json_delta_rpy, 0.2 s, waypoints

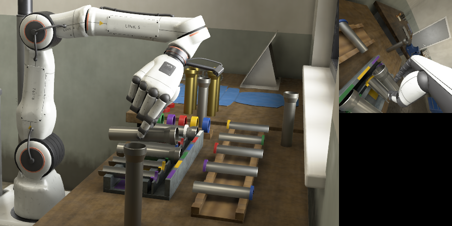R 399 -110 123, -39 -3 -92, 0 -100 3, 16, tips 22 40 177, 21 90 178, 9 64 89, -14 61 79, -31 59 72. Camera 750 -1450 495, -20 95 -23, 97 22 5

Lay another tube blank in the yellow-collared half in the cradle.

{"arm": {"position": {"x": 0.2, "y": 0.0, "z": -20.6}, "rotation": {"roll": -0.1, "pitch": 1.5, "yaw": 0.6}, "grip": 0.01, "thumb": {"thumb_x": 1.1, "thumb_y": 22.9, "thumb_z": -6.9}, "index": {"index_x": 3.3, "index_y": -22.1, "index_z": -7.0}, "middle": {"middle_x": 0.3, "middle_y": -0.6, "middle_z": 0.4}, "ring": {"ring_x": -0.5, "ring_y": -0.3, "ring_z": -0.1}, "little": {"little_x": 0.6, "little_y": 0.0, "little_z": 0.2}}}
